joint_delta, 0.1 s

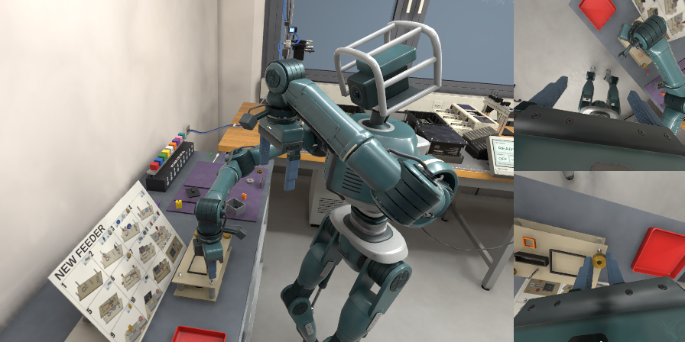R joints 71 6 -75 66 -112 94 -117, 525 -2 119, 0 1 -100, 10 99 1, 24. L joints 118 27 -76 89 -63 116 -109, 403 105 476, 0 0 -100, 0 -100 0, 110. Torso joints 454. Base. Camera 721 656 824, -39 -79 -48, -91 41 5

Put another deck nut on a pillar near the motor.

R499500500500499499501476 B500500500
